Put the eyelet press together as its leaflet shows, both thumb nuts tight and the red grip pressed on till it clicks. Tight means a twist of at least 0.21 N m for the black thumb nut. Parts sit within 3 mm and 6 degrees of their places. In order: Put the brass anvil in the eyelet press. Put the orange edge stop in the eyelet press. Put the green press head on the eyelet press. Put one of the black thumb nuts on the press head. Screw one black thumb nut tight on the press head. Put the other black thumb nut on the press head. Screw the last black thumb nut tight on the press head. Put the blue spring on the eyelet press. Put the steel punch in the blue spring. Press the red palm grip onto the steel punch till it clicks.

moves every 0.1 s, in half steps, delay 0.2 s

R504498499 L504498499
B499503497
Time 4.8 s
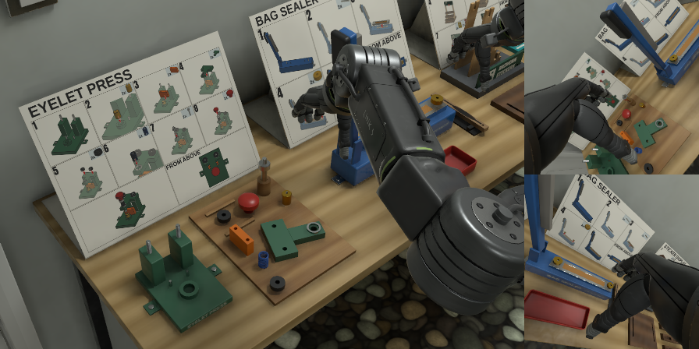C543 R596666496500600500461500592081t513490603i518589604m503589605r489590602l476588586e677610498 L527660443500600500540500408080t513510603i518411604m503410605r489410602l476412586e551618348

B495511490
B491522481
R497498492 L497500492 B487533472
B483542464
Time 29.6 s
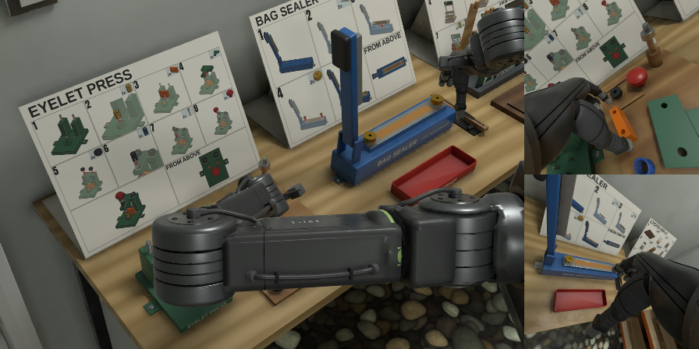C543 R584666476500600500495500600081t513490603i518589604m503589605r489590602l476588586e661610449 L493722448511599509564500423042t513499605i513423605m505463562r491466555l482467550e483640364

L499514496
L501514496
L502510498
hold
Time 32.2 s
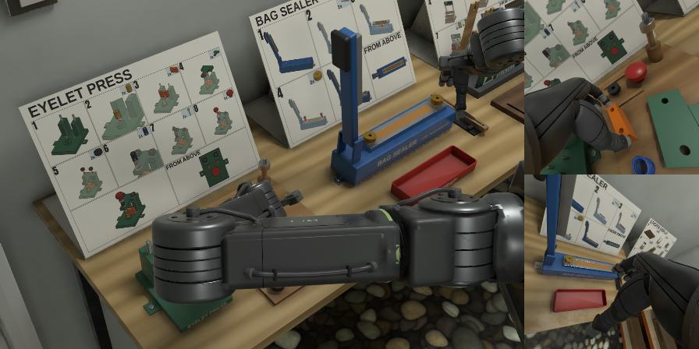C543 R584666476500600500495500600081t513490603i518589604m503589605r489590602l476588586e661610449 L492725448511599509564500423033t513494605i513433605m505463555r492466550l482467545e483641365

L499448494500492500500m500499499r500499499l500499499
L498444488500482500500
L494450481500470500500
L491462473500460500500
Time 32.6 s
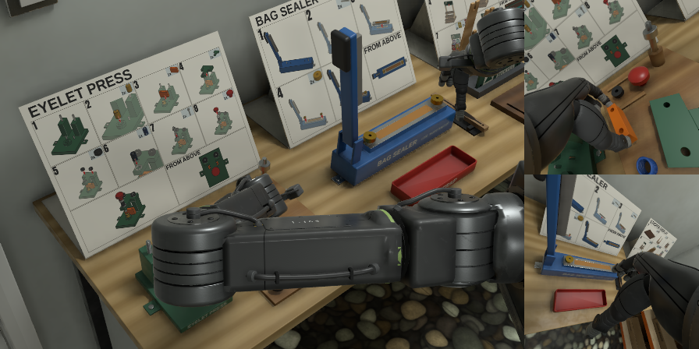C543 R584666476500600500495500600081t513490603i518589604m503589605r489590602l476588586e661610449 L492721448511599509565500424033t513494605i513433605m505463553r492465548l482467544e483639363

L490474469500456500500r500499499l500499499e501500486
L488482470500454500500
L489488472500454500500
L489490472500454500500
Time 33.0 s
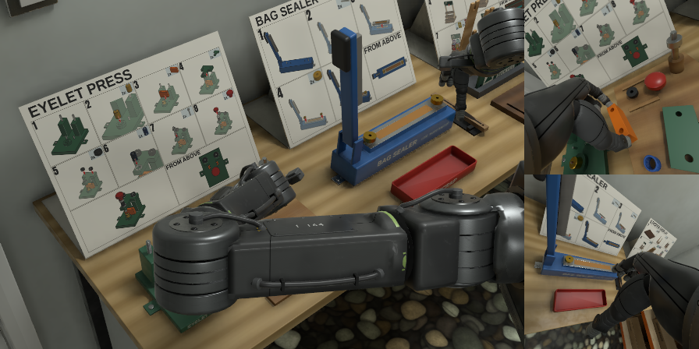C543 R584666476500600500495500600081t513490603i518589604m503589605r489590602l476588586e661610449 L491714444509599511579500439033t513494605i513433605m505462553r492465548l482466543e484638359

L489492472498454500500
L487494472498454502500
L485496472498454502500
L483498475500454502500
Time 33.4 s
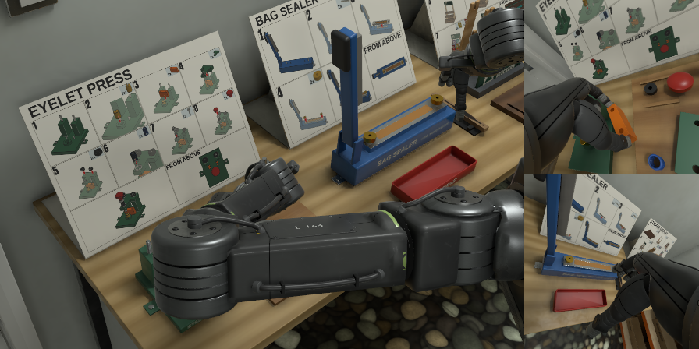C543 R584666476500600500495500600081t513490603i518589604m503589605r489590602l476588586e661609449 L488712440506599513592500462033t513494605i513433605m505462553r492464547l482465542e484638359

L483498475500452500500e497498519
L481498475500452500500e498476531
L481498475498454500500e500456543
L480500477498454500500e501446549
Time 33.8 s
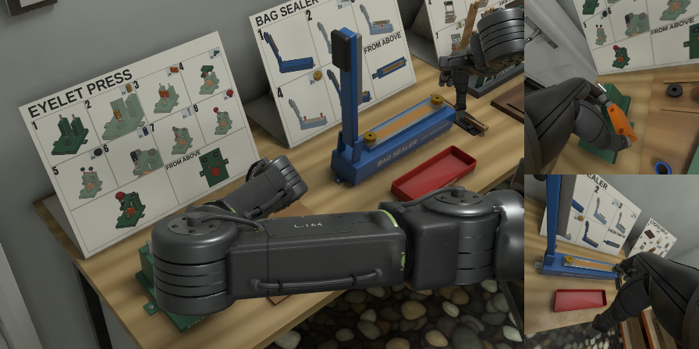C543 R584666476500600500495500600081t513490603i518589604m503589605r489590602l476588586e661610449 L485712435502599514599500488033t513494605i513433605m505462553r492464547l482465542e484639361

L480500477500454500500e505450548
L478500480500454500500e504458544
L476500478500454500500e505466540
L471500477500454500500e504474534
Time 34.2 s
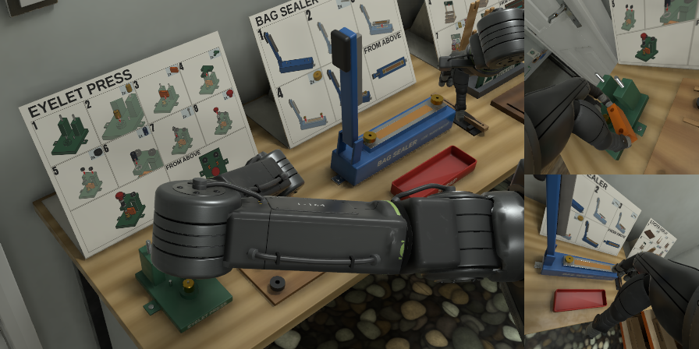C543 R584666476500600500495500600081t513490603i518589604m503589605r489590602l476588586e661610449 L481712432498599514599500516033t513494605i513433605m505462553r492464547l482465542e484631368

L467500476500454500500e505482526
L457504477500456502500e504488522
L449512479498458500500e502496520
L448520483500466500500e500504522
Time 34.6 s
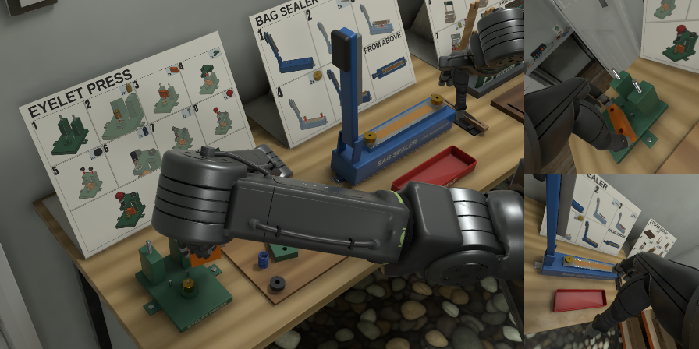C543 R584666476500600500495500600081t513490603i518589604m503589605r489590602l476588586e661610449 L476712428495599513591499542033t513494605i513433605m505462553r492464547l482465542e484625373

L457528489500478500500e498510523
L473532495500488502500e496516523
L486528501
L496520501
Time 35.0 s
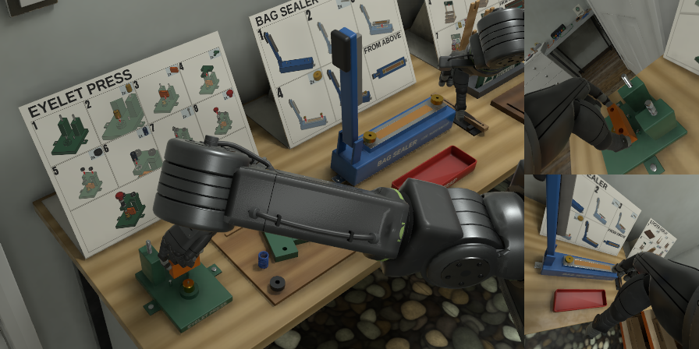C543 R584666476500600500495500600081t513490603i518589604m503589605r489590602l476588586e661610449 L467716425492599511580499560033t513494605i513433605m505462553r492464547l482465542e485625377

Le497510509
hold
L502500498
hold
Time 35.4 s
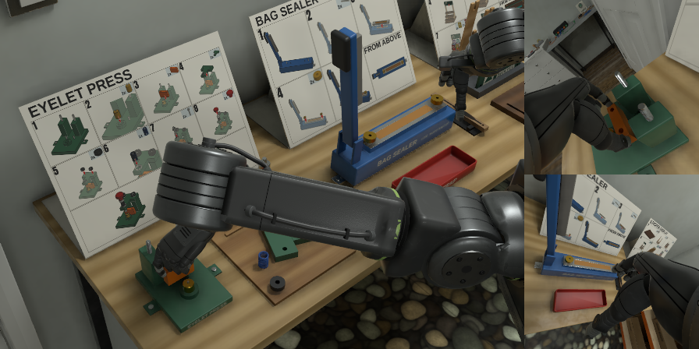C543 R584666476500600500495500600081t513490603i518589604m503589605r489590602l476588586e661610449 L465720426491599511578500562033t513494605i513433605m505462553r492464547l482465542e484627379

hold
L500498500
L500498502e501500506
hold
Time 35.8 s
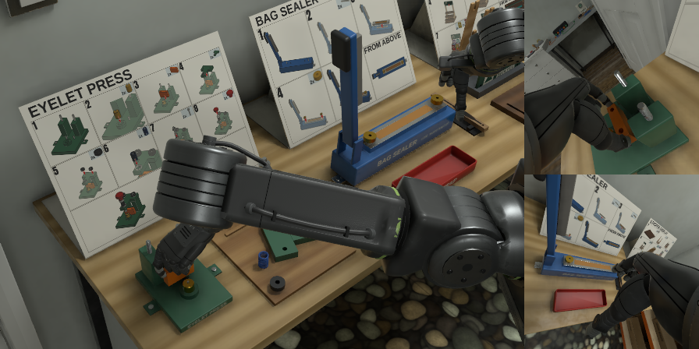C543 R584666476500600500495500600081t513490603i518589604m503589605r489590602l476588586e661610449 L465720426491599511579500562033t513494605i513433605m505462553r492464547l482465542e484627379

hold
hold
hold
L502498498
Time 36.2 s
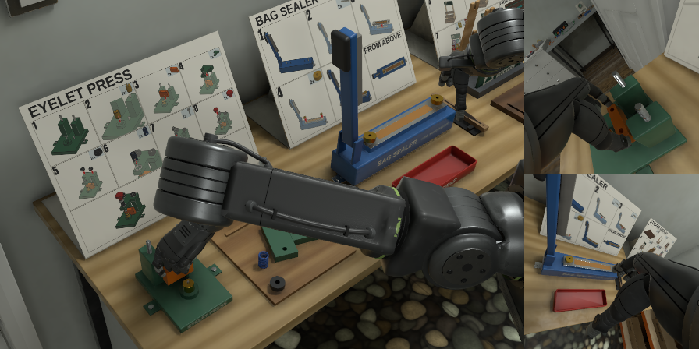C543 R584666476500600500495500600081t513490603i518589604m503589605r489590602l476588586e661610449 L465720426491599511579500562033t513494605i513433605m505462553r492464547l482465542e484627380

L500500498e501496508
L500502498
Le503492514
L502502498e503494514
L502504498e503494516
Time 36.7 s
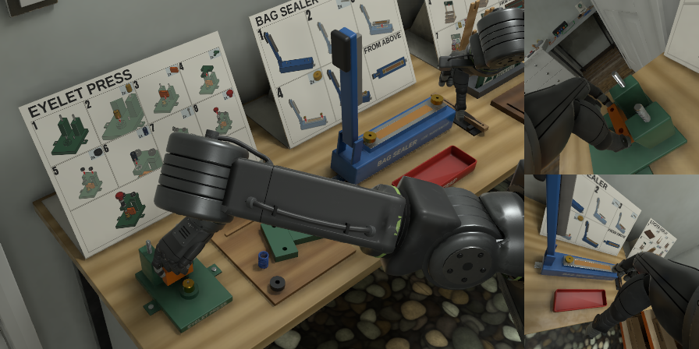C543 R584666476500600500495500600081t513490603i518589604m503589605r489590602l476588586e661610449 L465721426491599511579500562033t513494605i513433605m505462553r492464547l482465542e484626381

L502508500
L502508500e501502514
L504508497
L504508497
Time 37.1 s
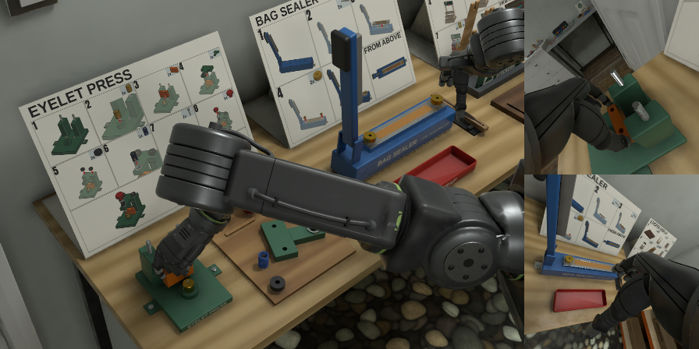C543 R584666476500600500495500600081t513490603i518589604m503589605r489590602l476588586e661610449 L465722426491599511579500562033t513494605i513433605m505462553r492464547l482465542e485625383

L502506498
L502504498
hold
hold
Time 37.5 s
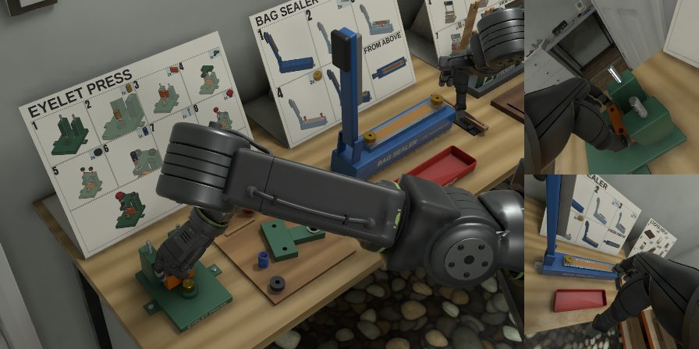C543 R584666476500600500495500600081t513490603i518589604m503589605r489590602l476588586e661610449 L465724426491599511579500562033t513494605i513433605m505462553r492464547l482465542e485626384

hold
Lt501488500i501512499
Lt500501500i500501500
Li500499500
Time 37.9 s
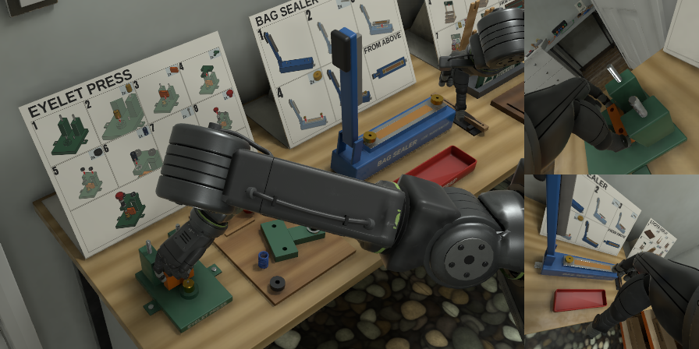C543 R584666476500600500495500600081t513490603i518589604m503589605r489590602l476588586e661610449 L465724426491599511579500562033t513494605i513433605m505462553r492464547l482465542e485626384

Lt500501500i500498500
Lt500501500i500498500
Lt500502500i500498500
Lt500507500i500491500m500501503r500502502l500502502
Lt500505500m500501506r500503503l500502504
Lt500502500m500502506r500501505l500501503
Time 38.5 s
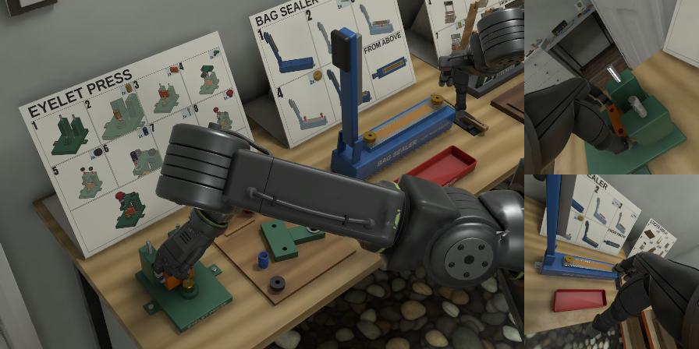C543 R584666476500600500495500600081t513490603i518589604m503589605r489590602l476588586e661610449 L465724426491599511579500562038t513497605i512430605m505462553r492464547l482465542e485626384

Lt500498500m500500505r500500503l501501505
L502488498t500498500m500500504r500500502
L501474496r500500502
L507450495500502500500
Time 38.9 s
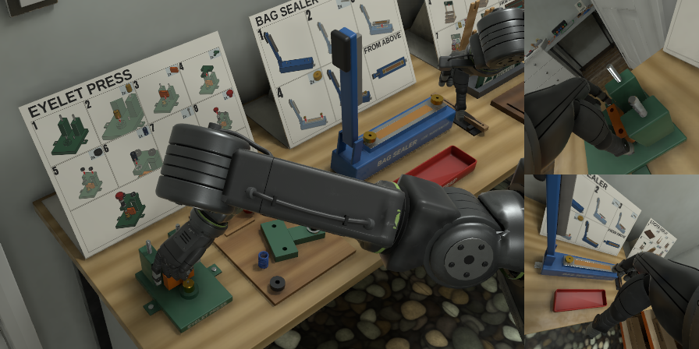C543 R584666476500600500495500600081t513490603i518589604m503589605r489590602l476588586e661610449 L465724426491599511579500562045t513501605i512422605m505464559r492466551l482467546e485626384

L515428495500506500500r500500502l500500501
L526422497498516498500r500500502
L537432501496528499500
L543450504495538497500e528444495
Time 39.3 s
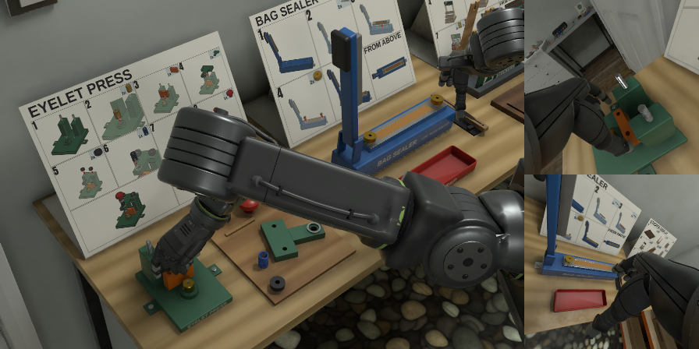C543 R584666476500600500495500600081t513490603i518589604m503589605r489590602l476588586e661610449 L466717426491599511579500561044t513500605i512422605m505464562r492466553l482468549e487619384

L545466510495544497500r500500501
L543478513495544497500
L543484514496546499500
L541488515496546499500
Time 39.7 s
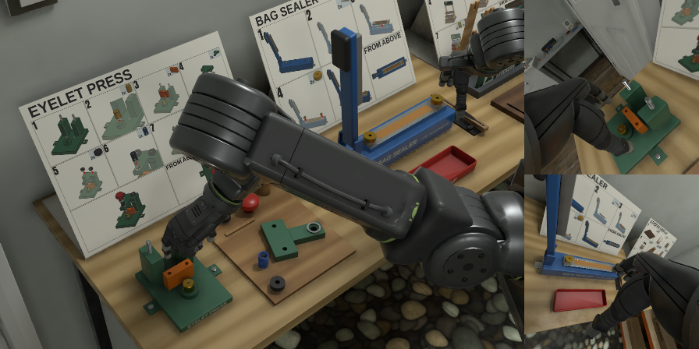C543 R584666476500600500495500600081t513490603i518589604m503589605r489590602l476588586e661610449 L472708427495599510590500544044t513500605i512422605m505464562r492466555l482468550e491608383

L541492515496546499500
L538494518498546498500e509488503
L536496520498546498500
L536496520498546498500
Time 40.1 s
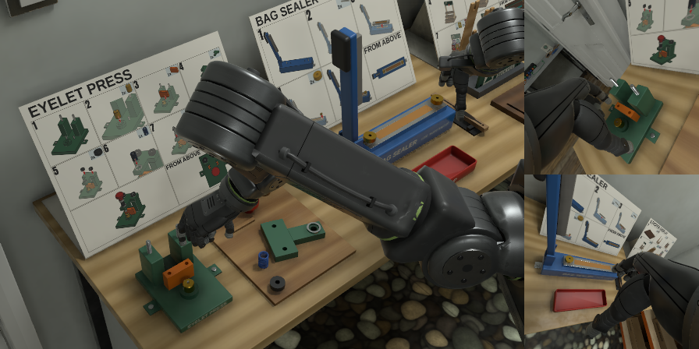C543 R584666476500600500495500600081t513490603i518589604m503589605r489590602l476588586e661610449 L479706430498600508598500519044t513500605i512422605m505464562r492466555l482468550e493605382

L536496518498546500500
L534496518498546500500
L536498520498544500500
L537498524498544500500e503496508
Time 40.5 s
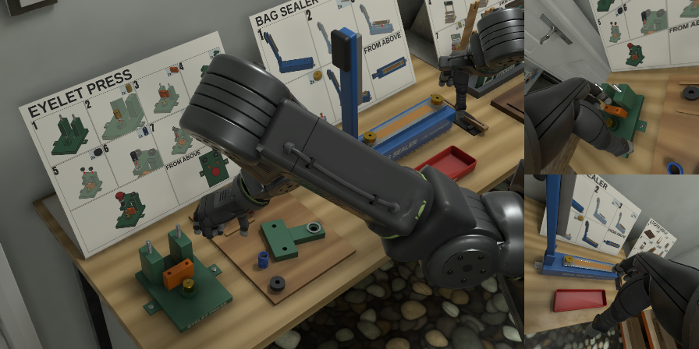C543 R584666476500600500495500600081t513490603i518589604m503589605r489590602l476588586e661610449 L485705433501600507600500492044t513500605i512422605m505464562r492466555l482468550e494603382

L537498524498546500500
L537498524498546500500
L537498522498546500500
L538498521498546500500
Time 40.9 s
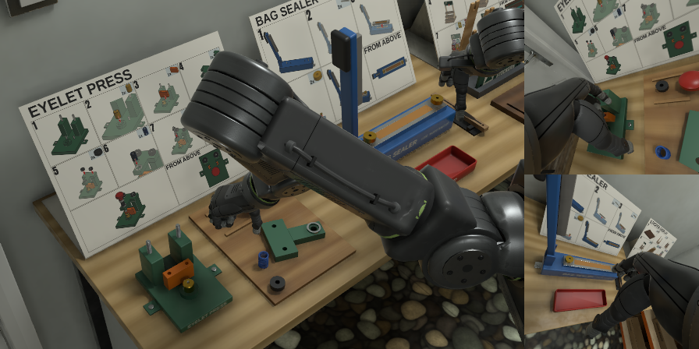C543 R584666476500600500495500600081t513490603i518589604m503589605r489590602l476588586e661610449 L491705437502600505594500466044t513500605i512422605m505464562r492466555l482468550e495603383

L538498521498546500500
L541498523498546500500e502498510
L545498524498546502500
L549498526498546502500
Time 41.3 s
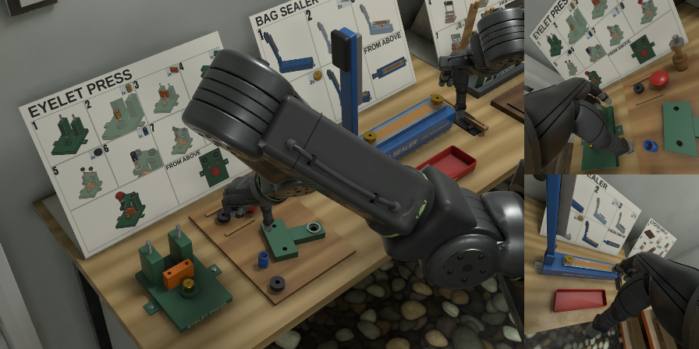C543 R584666476500600500495500600081t513490603i518589604m503589605r489590602l476588586e661610449 L497705441502600503581500442044t513500605i512422605m505464562r492466555l482468550e495603383

L554498527500546502500
L558506526500546500500e498512523
L564516527500544500500
L568526526500542500500
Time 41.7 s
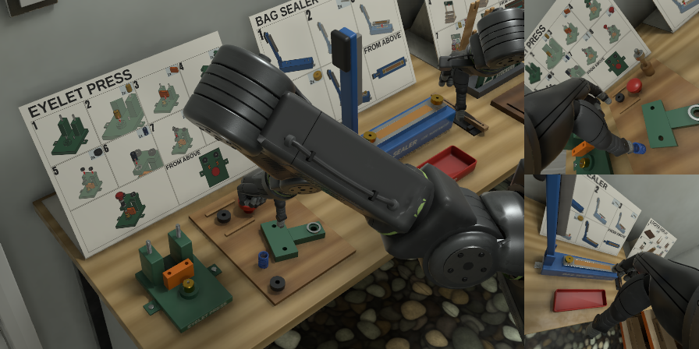C543 R584666476500600500495500600081t513490603i518589604m503589605r489590602l476588586e661610449 L505705446501600501563500422044t513500605i512422605m505464562r492466555l482468550e495603386

L564532525500536502500
L555530521500530502500
L544524516500522500500
L530514511500516500500
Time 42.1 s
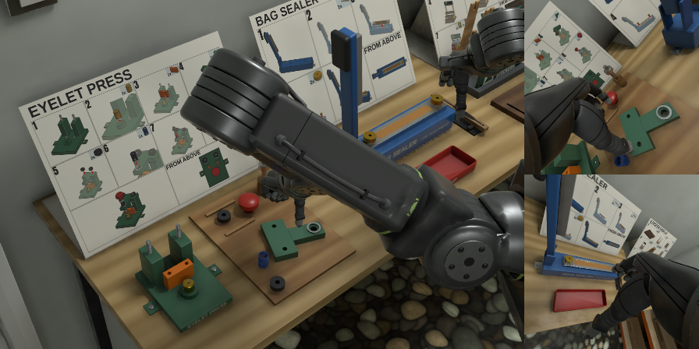C543 R584666476500600500495500600081t513490603i518589604m503589605r489590602l476588586e661610449 L515709451500600500542500409044t513500605i512422605m505464562r492466555l482468550e493608391

hold
L508502501
hold
hold
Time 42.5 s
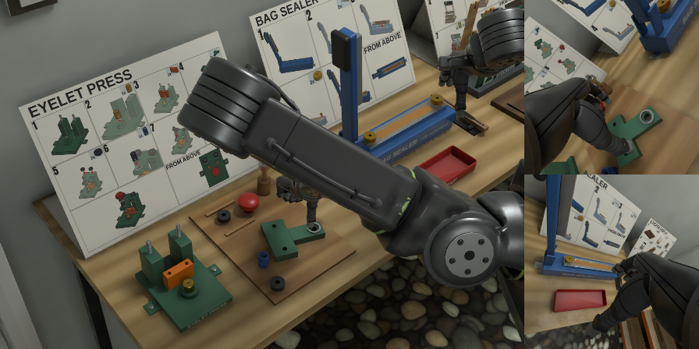C543 R584666476500600500495500600081t513490603i518589604m503589605r489590602l476588586e661610449 L521712453500600499532500405044t513500605i512422605m505464562r492466555l482468550e492613395

hold
Li501499500m500500501
Lt500503500i502496500m499499510
Lt500506500i505493500m499491527
Lt500509499i505491499m499467539
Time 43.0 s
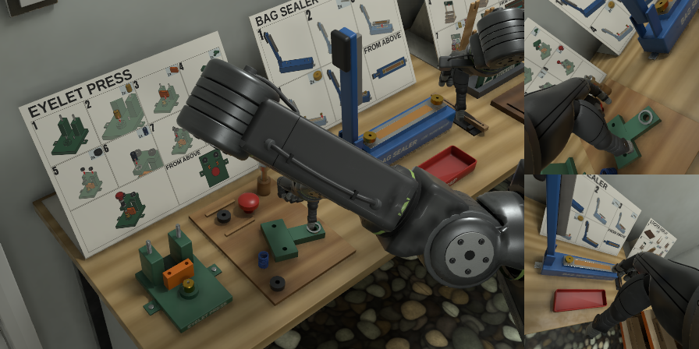C543 R584666476500600500495500600081t513490603i518589604m503589605r489590602l476588586e661610449 L521713453500600500531500405044t513500605i513422605m505464562r492466555l482468550e492613395

Lt500508499i505493499m501450532
Lm501461517
Lm501477502
Li501500500m500490500
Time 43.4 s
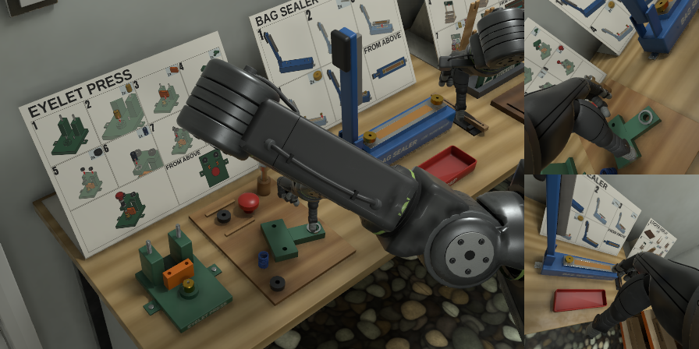C543 R584666476500600500495500600081t513490603i518589604m503589605r489590602l476588586e661610449 L521713453500600500531500405071t513508604i518412605m504436602r492466555l482468550e492613395

hold
hold
Lm500499500
L500502498t500490501i500505501m500506499
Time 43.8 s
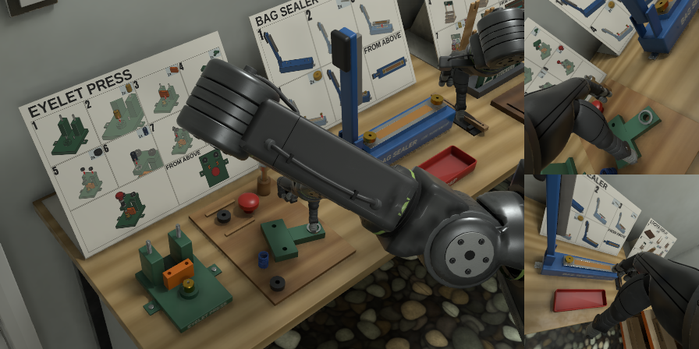C543 R584666476500600500495500600081t513490603i518589604m503589605r489590602l476588586e661610449 L521713453500600500531500405080t513511603i520411604m505412605r492466555l482468550e492613395

L500506500t500484501i500511501m500511499e499506506
L498516500t500485501i500513501m500512500
L498524500t500487500i500512500m500513500
L498530498t500494500i500511500m500511500
L500534498t500494500i500501500m500502500
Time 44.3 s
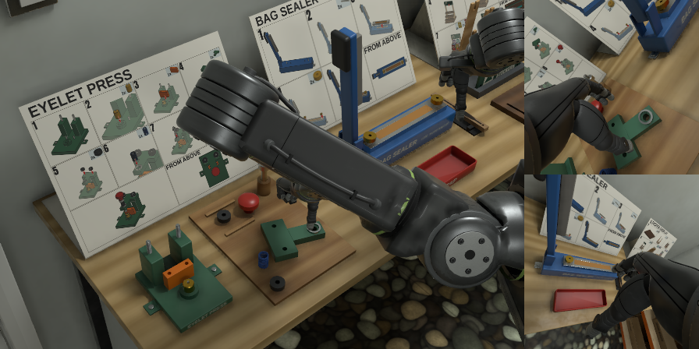C543 R584666476500600500495500600081t513490603i518589604m503589605r489590602l476588586e661610449 L521714453500600500531500405063t513497604i520421606m505420605r492466555l482468550e491614396

L500534498t501483498i500506500m500506499r500500498l500499499e490538510
L500534498t500499500i500502500m500503500r499500500l500500501
L500532498t500492499i500506499m500506499r500500499l500499500
L500528498t499508501i500501500m500500501r500500501l500500501
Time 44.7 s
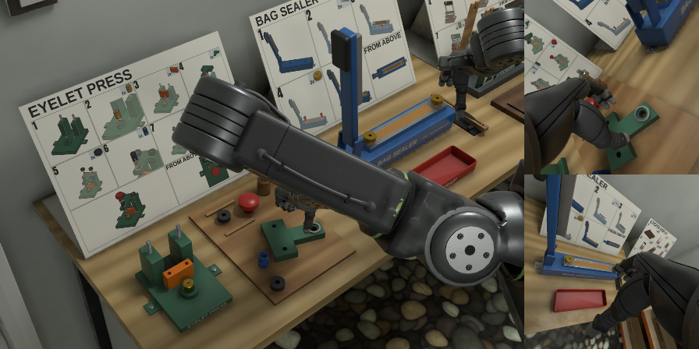C543 R584666476500600500495500600081t513490603i518589604m503589605r489590602l476588586e661610449 L520720453500600500531500405045t513487604i520429606m505429605r492466555l482467549e489620397

L502522500
L504516497
L504510497i500499500
hold
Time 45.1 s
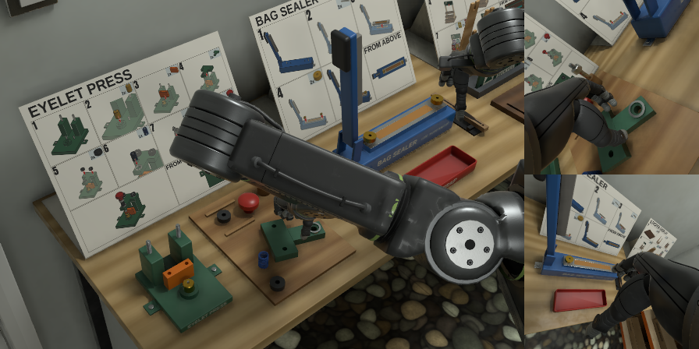C543 R584666476500600500495500600081t513490603i518589604m503589605r489590602l476588586e661610449 L520725454500600500531500405041t512487605i520433605m505432605r492466555l482467550e488626398

hold
hold
L502500500
L502502502
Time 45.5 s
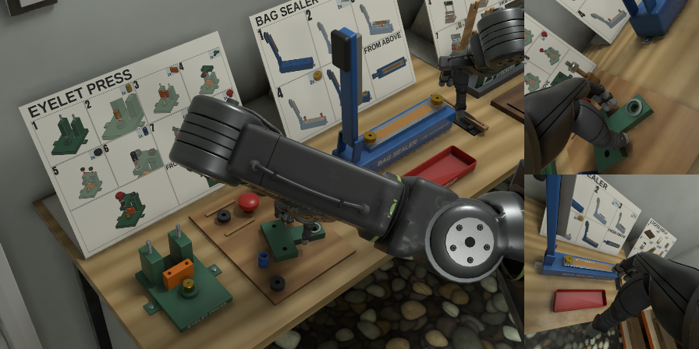C543 R584666476500600500495500600081t513490603i518589604m503589605r489590602l476588586e661610449 L520726453500600500531500405045t512490605i520432606m505432605r492466555l482467550e488627398

L502508502
L502510500
L502512498
L502510498e501508508
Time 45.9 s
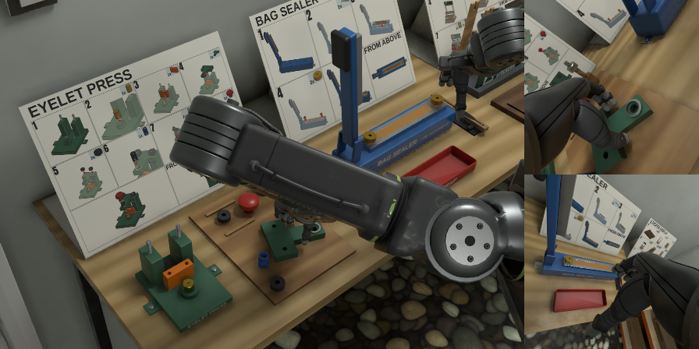C543 R584666476500600500495500600081t513490603i518589604m503589605r489590602l476588586e661610449 L520727454500600500531500405045t512490605i520432606m505432605r492466555l482467550e488628399

L502508498
L500504500
hold
hold
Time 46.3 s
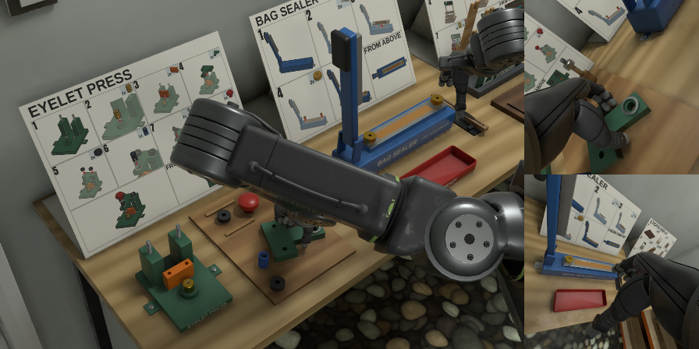C543 R584666476500600500495500600081t513490603i518589604m503589605r489590602l476588586e661610449 L520729454500600500531500405045t512490605i520432606m505432605r492466555l482467550e488630400

hold
Lt501497500i500503500m500503500
Lt501495500i500505500m500505500
Li500505500m500505500
Lt500495500i500506500m500505500
Lt500495500i500506500m500505500
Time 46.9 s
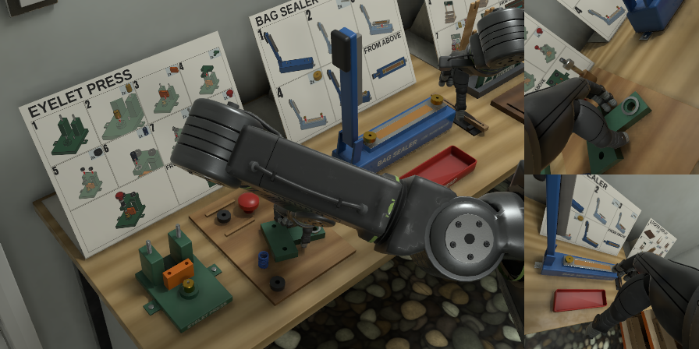C543 R584666476500600500495500600081t513490603i518589604m503589605r489590602l476588586e661610449 L520730454500600500531500405040t513488605i520434606m505434605r492466555l482467550e488630400

Li500506500m500505500
Lt500495500i500506500m500505500
Lt500499500i500502500m500501500
Lt501486497i499507498m500506498r500500499l500500499
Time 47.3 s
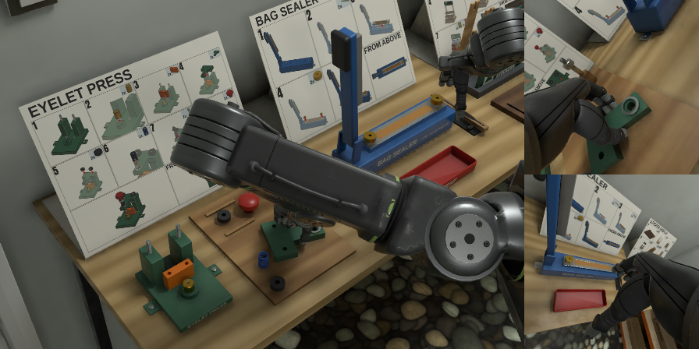C543 R584666476500600500495500600081t513490603i518589604m503589605r489590602l476588586e661610449 L520730454500600500531500405030t513483605i520440606m505440606r492466555l482467550e488630400

Lt502473491i498513496m500511495r500500497l500500498
Lt504465486i498517494m500516493l501500498
Li498517494l501500498
Lt504466486i498519494m499517493r500500498l501499498
Lr500500498
Lr500500498l500500498
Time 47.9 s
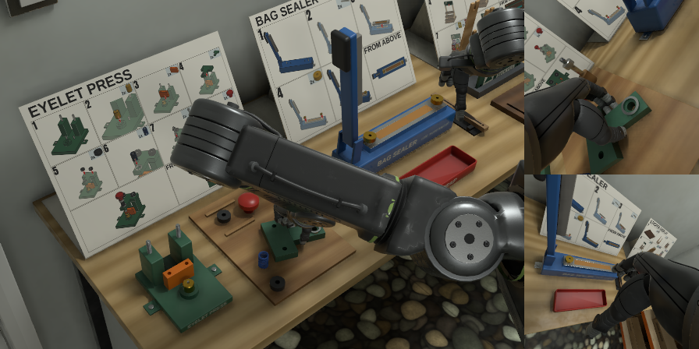C543 R584666476500600500495500600081t513490603i518589604m503589605r489590602l476588586e661610449 L520730454500600500531500405025t513480605i520442605m506442605r492466553l483467548e488630400

hold
Lr500500498l500500498
L504494499
L504488499
L502480500r500499498l500499498
L502470500
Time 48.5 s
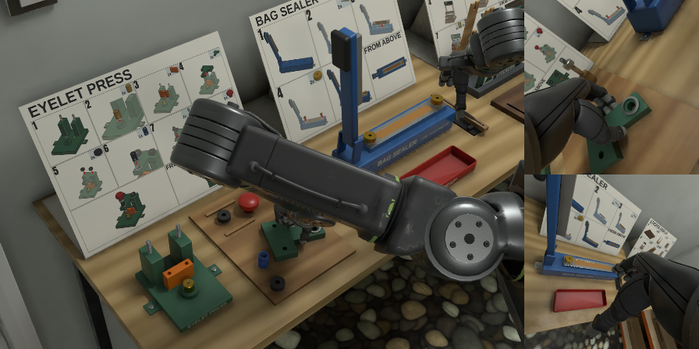C543 R584666476500600500495500600081t513490603i518589604m503589605r489590602l476588586e661610449 L520729454500600500531500405025t513480605i521442606m505442605r492466549l482466545e488630400

L502464498
L502460498e507464495
L502462498r499499499l500499500
L502464498
